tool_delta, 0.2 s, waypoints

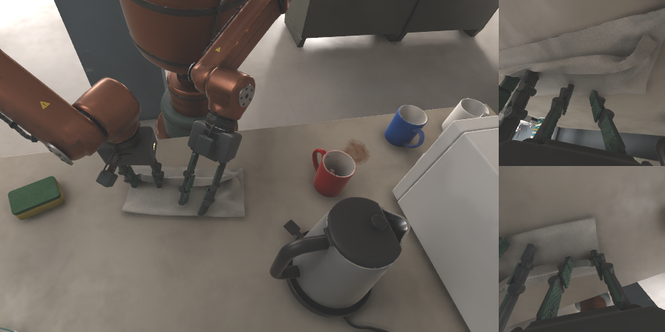R -199 616 395, -1 99 13, -100 0 -4, 45. L -79 617 344, -28 81 -52, 88 0 -47, 40. Camera 643, 6 81 59, 100 -8 0

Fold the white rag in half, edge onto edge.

R478501504500499500500 L503500503500501500500
